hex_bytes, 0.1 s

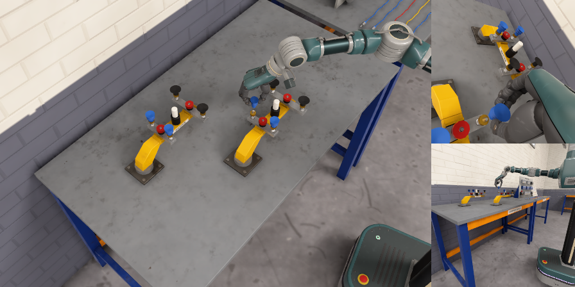R 110 1091 946, 0 100 0, -100 0 -3, 19, tips 15 28 124, 23 62 125, 7 62 125, -10 42 56, -22 42 51. Base. Camera 2155, -1 82 58, 100 2 0

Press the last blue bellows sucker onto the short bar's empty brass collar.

80080284B800800800F57800800800800800800800800800800800800800800800800800800
